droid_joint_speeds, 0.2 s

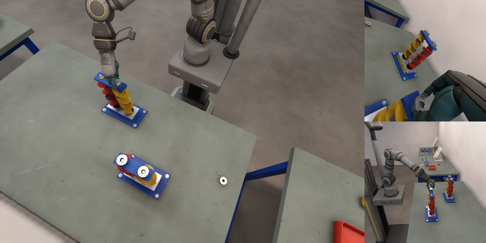R joints 17 10 -19 105 44 54 -83, 459 -152 1013, 0 1 -100, 91 42 0, 13, tips 8 21 104, 13 55 105, 5 38 52. Torso joints 524. Base. Camera 707 188 1502, -41 -12 -90, -44 89 8

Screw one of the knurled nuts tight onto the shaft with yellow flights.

[-0.04, -0.07, -0.01, 0.07, -0.06, -0.15, 0.24, 1.00, 0.000, 0.000, 0.000, 0.000, 0.000, 0.000, 0.000, 0.000, 0.000, 0.000, 0.000, 0.000, 0.00]
